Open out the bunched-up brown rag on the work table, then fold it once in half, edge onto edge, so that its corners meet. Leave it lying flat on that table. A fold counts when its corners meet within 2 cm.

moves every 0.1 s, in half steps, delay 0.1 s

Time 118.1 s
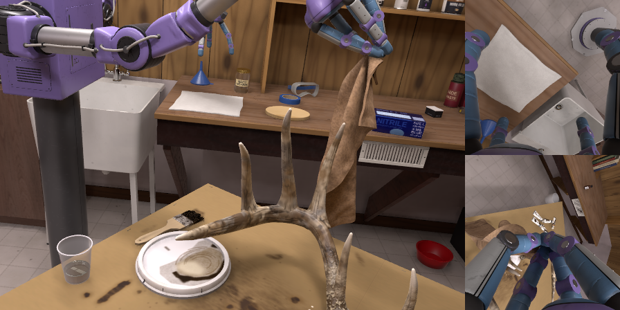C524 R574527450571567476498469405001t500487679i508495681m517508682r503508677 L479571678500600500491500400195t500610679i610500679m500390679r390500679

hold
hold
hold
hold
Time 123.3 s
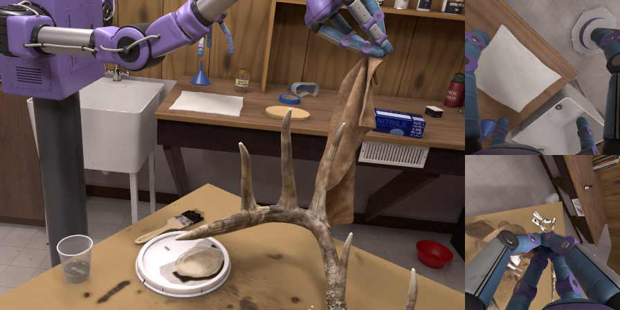C524 R574527450571567476498469405001t500487679i508495681m517508682r503508677 L479571678500600500491500400195t500610679i610500679m500390679r390500679

hold
hold
hold
hold
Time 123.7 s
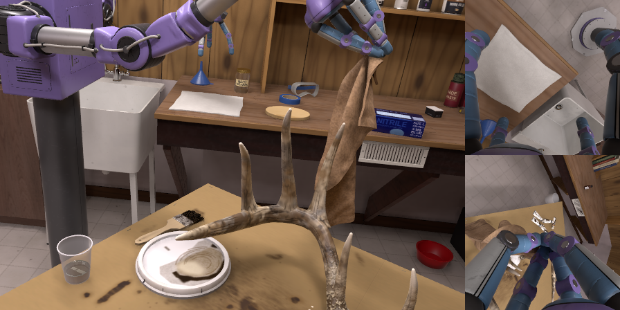C524 R574527450571567476498469405001t500487679i508495681m517508682r503508677 L479571678500600500491500400195t500610679i610500679m500390679r390500679

hold
hold
hold
hold
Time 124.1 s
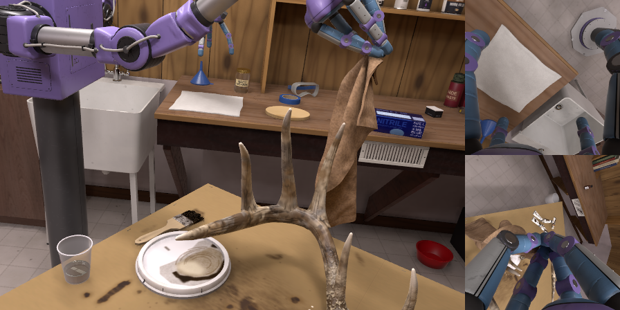C524 R574527450571567476498469405001t500487679i508495681m517508682r503508677 L479571678500600500491500400195t500610679i610500679m500390679r390500679

R498500499497494501500
R496502500492486502500
R494504498488480504500
R494504498486476503500
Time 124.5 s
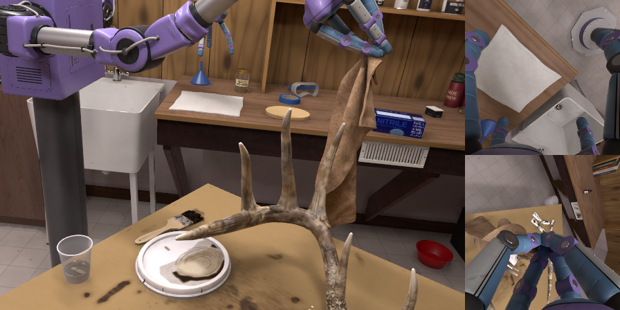C524 R573528450572567479507464407001t500487679i508495681m517508682r503508677 L479571678500600500491500400195t500610679i610500679m500390679r390500679

R494504498484472502500
R493504496484472502500
R493504496485472505500
R494504498485472505500
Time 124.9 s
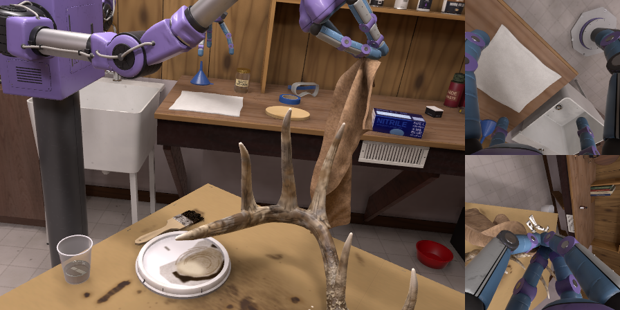C524 R572528449574566486526453415001t500487679i508495681m517508682r503508677 L480571678500600500491500400195t500610679i610500679m500390679r390500679

R494504498484472502500
R492506497484472502500
R489510498485472505500
R484514499485474505500i459505466m483459463r529492470
